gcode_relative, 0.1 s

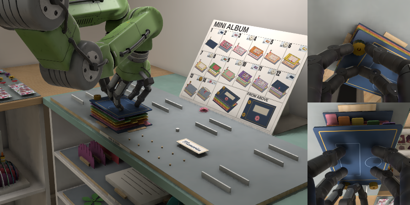R 399 62 883, 0 37 -93, -100 2 0, 36, tips 19 -26 146, 18 26 147, -18 26 147, -18 -26 147. L 421 165 881, -7 -3 -100, 44 -90 0, 15, tips 19 15 146, 18 -15 146, -18 -5 143, -18 6 143. Base. Camera -225 -936 1277, 55 77 -32, 81 -58 1

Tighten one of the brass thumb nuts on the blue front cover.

T1 G91 G1 X0.0 Y0.0 Z0.0 A0.0 B0.0 C0.0 S37.8
T1 M100 (index) 0.0 -1.4 -1.3
T2 G91 G1 X-0.8 Y3.1 Z0.1 A0.0 B0.0 C-10.9 S0.4
T2 M100 (thumb) 0.1 0.0 1.1
T2 M100 (index) 0.0 -1.1 1.0
T2 M100 (middle) 0.0 -1.0 1.0
T2 M100 (ring) 0.0 0.0 1.0
